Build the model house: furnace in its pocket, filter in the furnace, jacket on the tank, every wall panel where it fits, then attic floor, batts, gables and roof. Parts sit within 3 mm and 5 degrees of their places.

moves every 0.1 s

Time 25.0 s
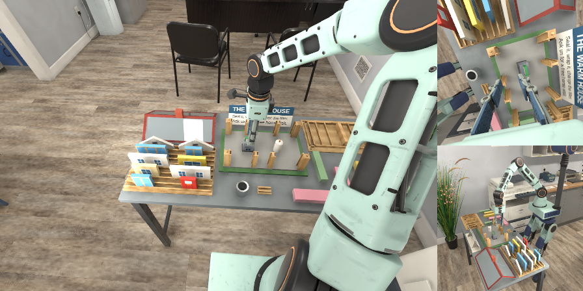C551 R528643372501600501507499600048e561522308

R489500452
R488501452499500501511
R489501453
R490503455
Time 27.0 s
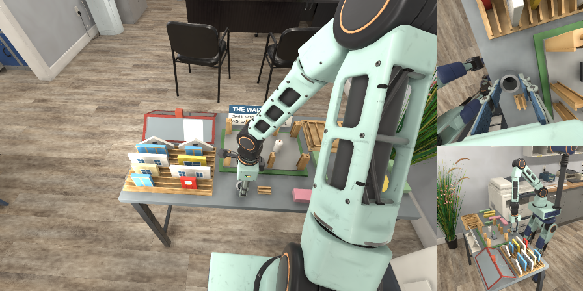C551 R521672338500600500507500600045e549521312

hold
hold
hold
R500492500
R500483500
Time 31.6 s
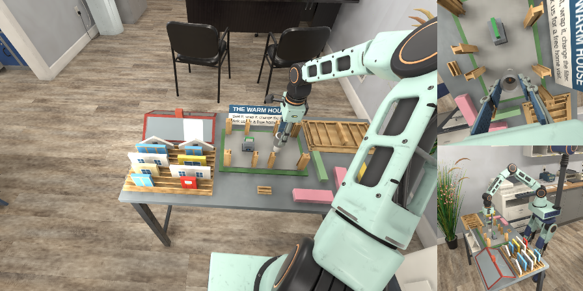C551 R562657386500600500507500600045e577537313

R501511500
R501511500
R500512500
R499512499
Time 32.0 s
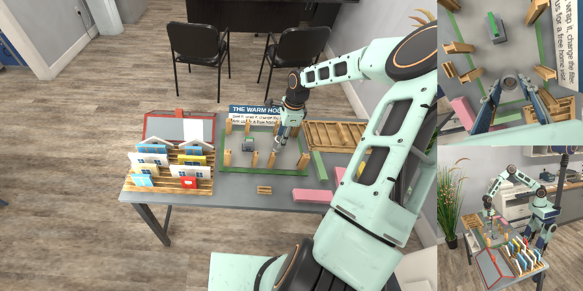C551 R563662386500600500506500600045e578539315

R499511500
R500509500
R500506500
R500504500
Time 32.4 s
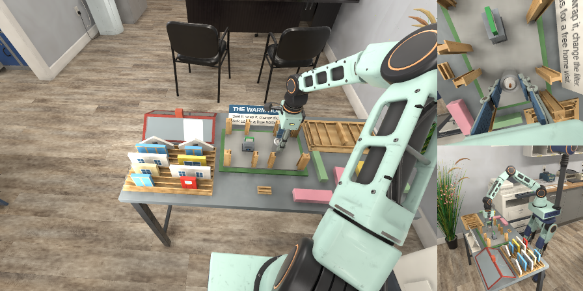C551 R563666386500600500507500600045e578541317

R500503500
R500503500
hold
hold
hold
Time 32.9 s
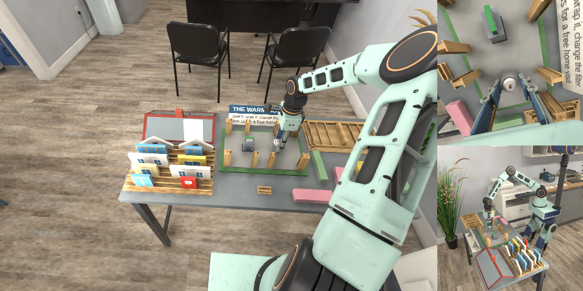C551 R563667386500600500507500600045e578542317

R500500500500500500519
hold
hold
hold
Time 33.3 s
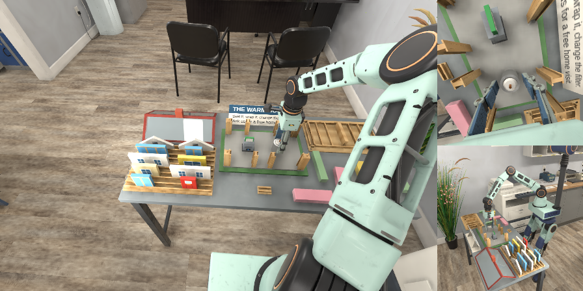C551 R563667386500600500507500600064e578542317

hold
hold
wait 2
R500493500
R500485500
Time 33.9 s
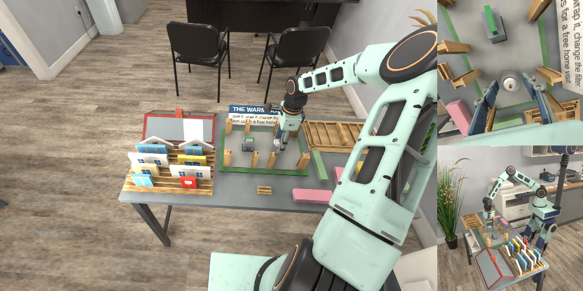C551 R563667386500600500507500600064e578541317

R500475499
R499468499
R498460499
R495457499
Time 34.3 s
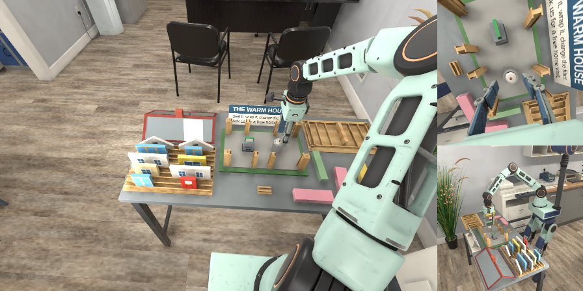C551 R562652385500600500507500600064e576534311

R482462498e491482490
R466473497499500500492
R456487496
R451496494499500500484
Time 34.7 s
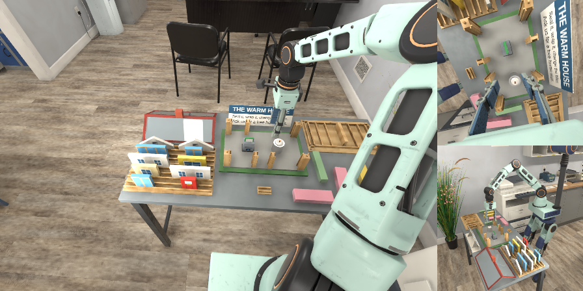C551 R549640384501600500506500600055e570527309

R451500494500500500500
R452500494500500500493
R452501495
R451501495500500501493e481502509
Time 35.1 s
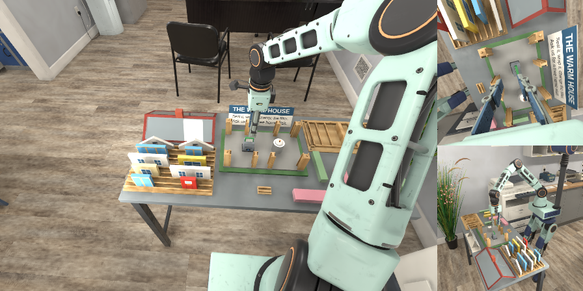C551 R528640382501600499507500600039e560525312

R452501495
R452500494
R451499494
R452498494500500500500
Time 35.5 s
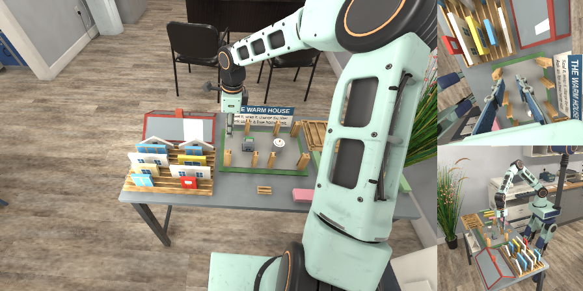C551 R509640380501600500507500600032e550525315

R452498494
R452500495500500500503
R452503495500500500503
R455508496500500501503
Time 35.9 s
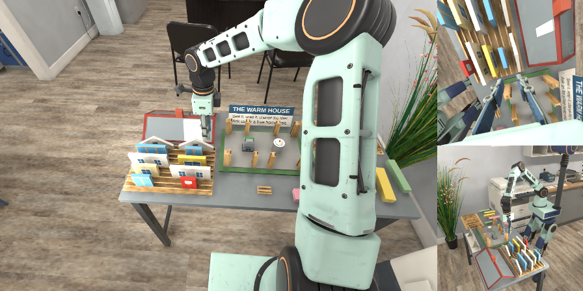C551 R486640377501600499507500600034e538528319

R465521496500500501496e482517515
R478535497
R490538500
R497534500
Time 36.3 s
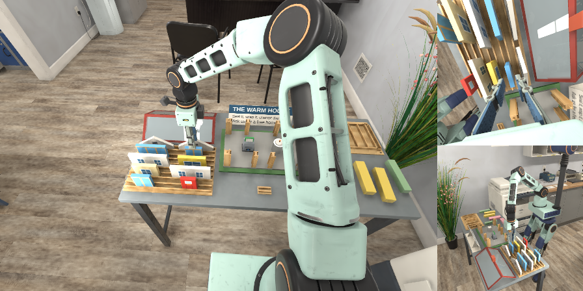C551 R475653376501600499507501600030e531536326

R500527500
R500519500
R500509500
R500503499
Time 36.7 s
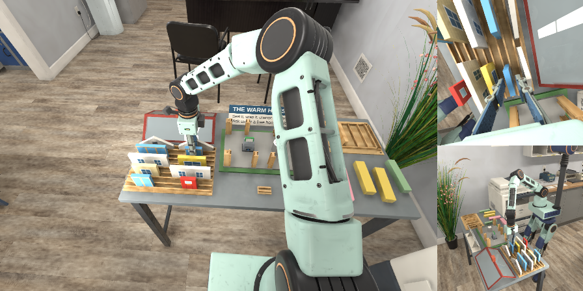C551 R475662376501600499507501600030e530540328

hold
hold
R500500500500500500478
hold
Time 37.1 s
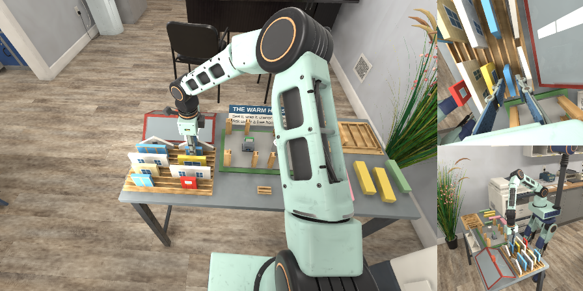C551 R475662376500600499507501600025e530540328

hold
hold
hold
hold
R500499500500500500495
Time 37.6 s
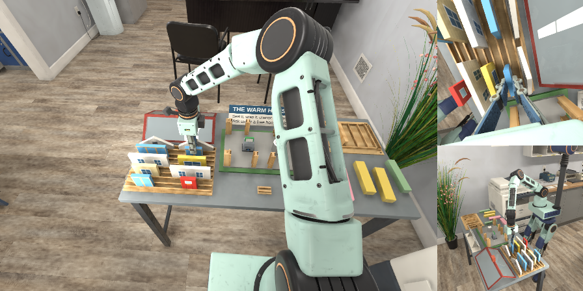C551 R475662376500600499507501600013e530540328

hold
R500500500
hold
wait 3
R500493500
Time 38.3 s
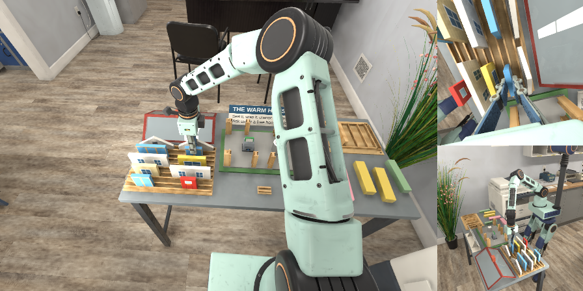C551 R475662376500600499507501600013e530540328

R500485500
R501475500
R500467501
R500459501
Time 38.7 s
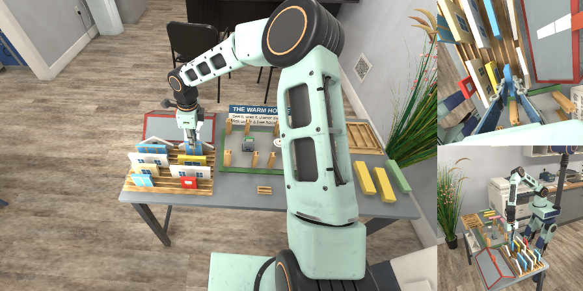C551 R475652376500600500507500600013e531535325

R500455501
R504455502
R510459503
R525473507e518490491
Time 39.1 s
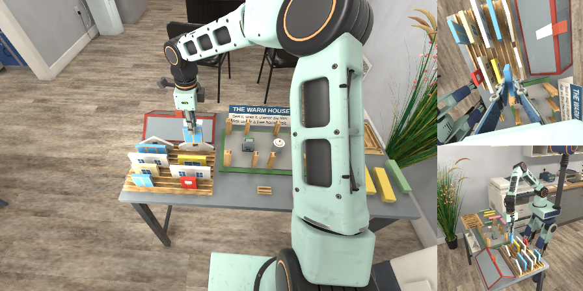C551 R476634376500600500507500600013e534526318

R539488511
R546497513
R545499513
R545500514
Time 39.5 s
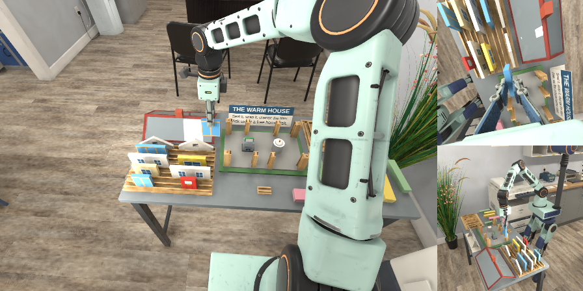C551 R495629382500600499507501600013e545525316

R546500515
R546500515
R545500515
R545501515500500499500
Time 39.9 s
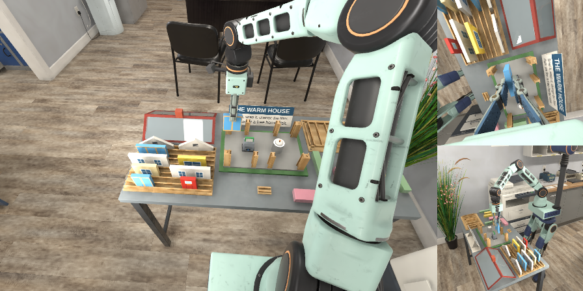C551 R512629387500600499507501600013e553526315

R545502514
R545500515e521509501
R545499515
R545499515
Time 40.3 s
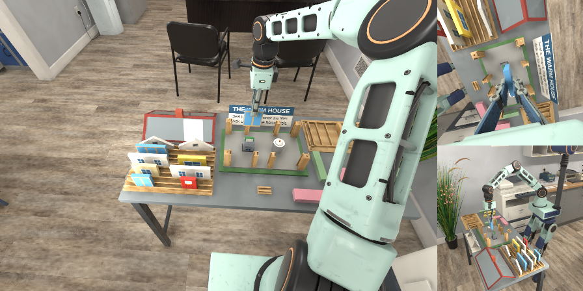C551 R535629395500600499507501600013e562529315

R545500515
R546501514
R546501515
R546500515
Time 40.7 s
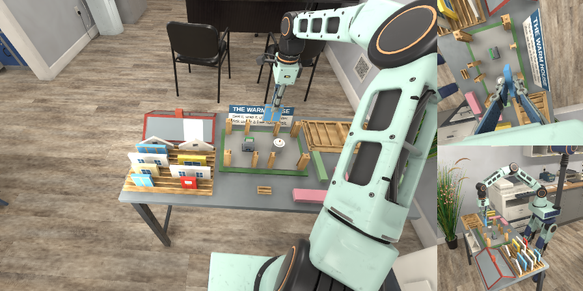C551 R552629400500600499507501600013e569535317

R545501514
R538505512
R530510510
R518513506
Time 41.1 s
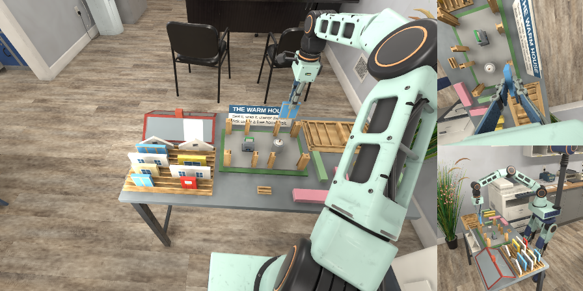C551 R572631406500600499507501600013e574542320

R507513502
R502508501
R500504501
R499504500
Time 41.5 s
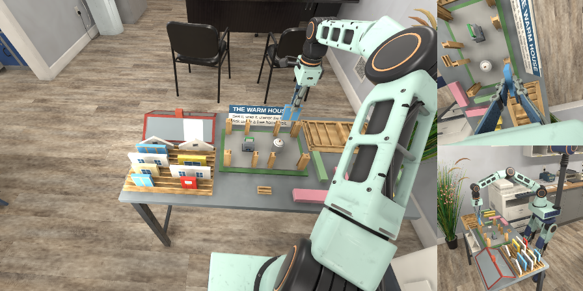C551 R574635407501600499507501600013e575544321

R499505500
R500505500
R500504500
R500503500
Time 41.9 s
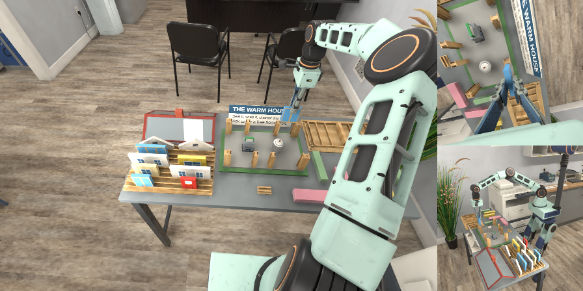C551 R574637407501600499507501600013e575545321

R500503500
hold
hold
hold
R500501500
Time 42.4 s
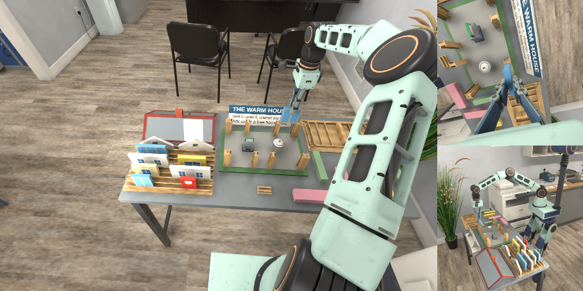C551 R574638407501600499507501600013e575545321

R500502500
R500503500
R500504500
R500504499
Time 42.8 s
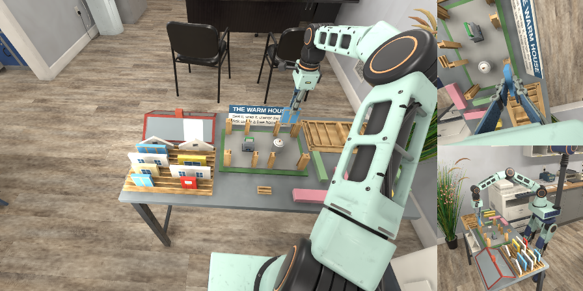C551 R574639407501600499507501600013e575546321

R500504499
hold
hold
hold
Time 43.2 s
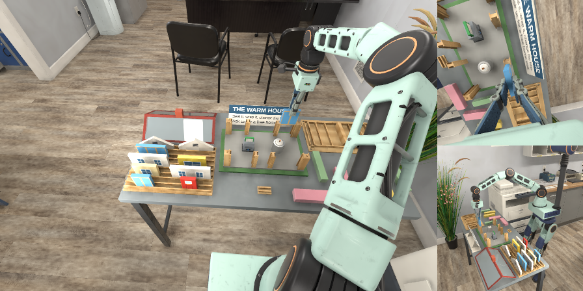C551 R574641407501600499507501600013e575546321

R500503501
R500507501
R500511501
R500514500
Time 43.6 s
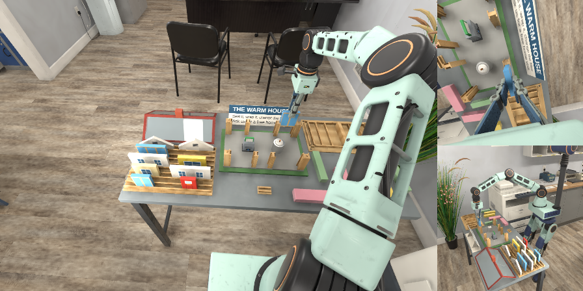C551 R574643407501600499507501600013e575547322

R499516500e505508502
R499516500
R500516500
R499516500
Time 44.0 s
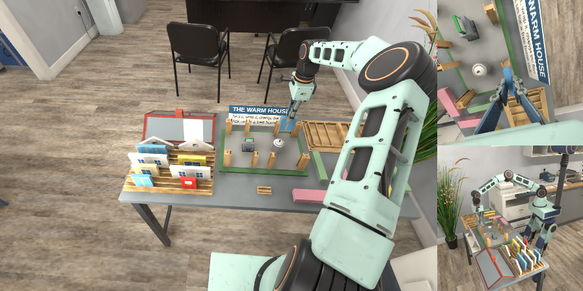C551 R574652407501600499507501600013e577551323

R499514500
R500514500
R500513500
R500510500
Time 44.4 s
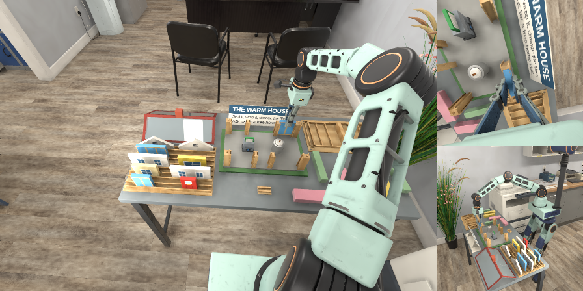C551 R574657407501600499507501600013e577554325

R500506500
R500505500
R500504500
hold
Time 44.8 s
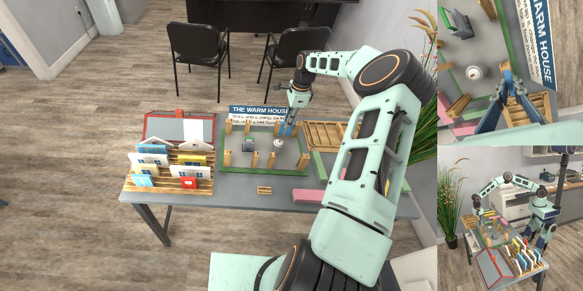C551 R574659407501600499507501600013e577555325

hold
R500501500500500500515
hold
hold
hold
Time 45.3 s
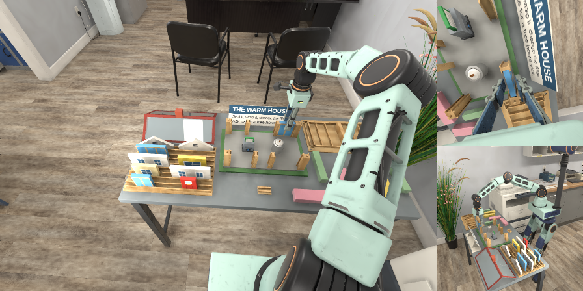C551 R574659407501600499507501600028e577555325

R500500500
hold
hold
R500493500
R500485500
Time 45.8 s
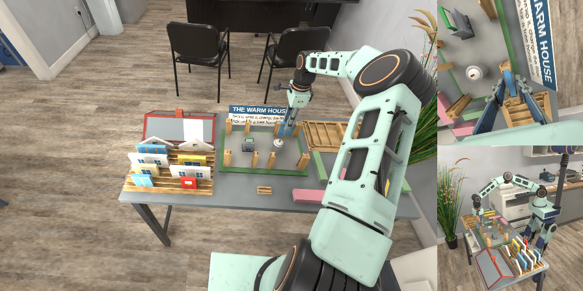C551 R574658407501600499507501600028e577554325

R499475500
R496468500
R484467497
R471472494
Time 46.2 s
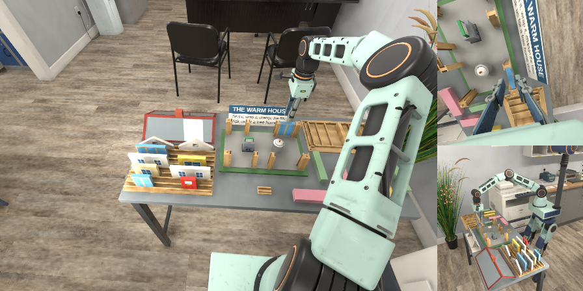C551 R572648407501600500507500600028e575547322

R459484492
R453495490
R451500490
R452499490e485492501
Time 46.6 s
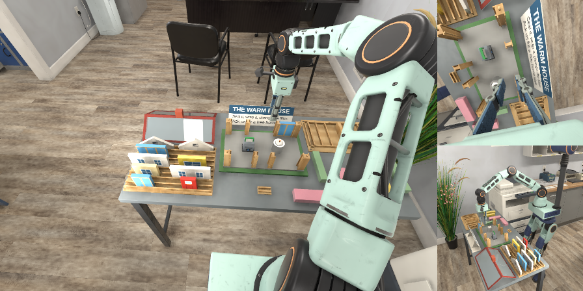C551 R551642403501600500507500600028e567539321

R451499490
R450499491
R450498491
R452499490500500501504
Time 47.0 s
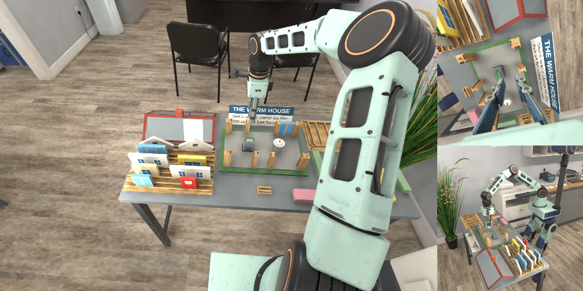C551 R529641399501600499507500600028e559536322

R453499490
R452500490
R452500490
R452501490
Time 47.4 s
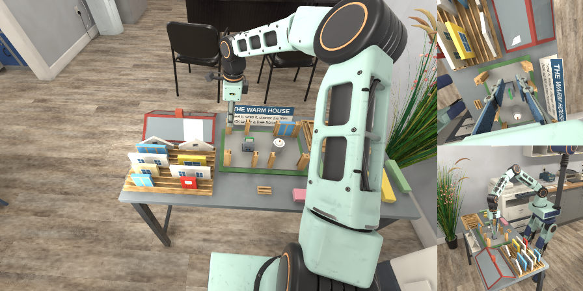C551 R511641395501600500507500600032e549534323

R453501490
R453500490e477505506
R451500490500500500503
R449501490500500500503
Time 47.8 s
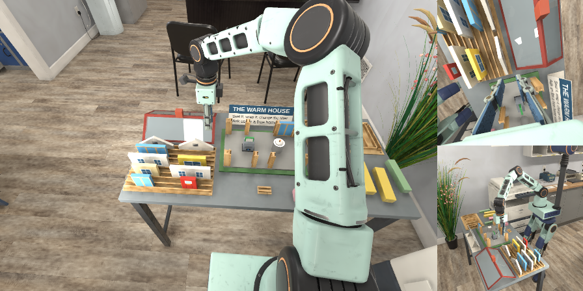C551 R490641391501600499507500600033e538536325

R449501489500500500494
R452501488
R453501489
R451500491
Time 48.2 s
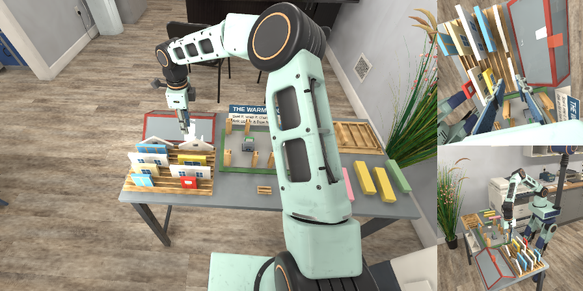C551 R465641385501600499507501600030e524539327

R450500491
R450501489
R451502489
R453506490
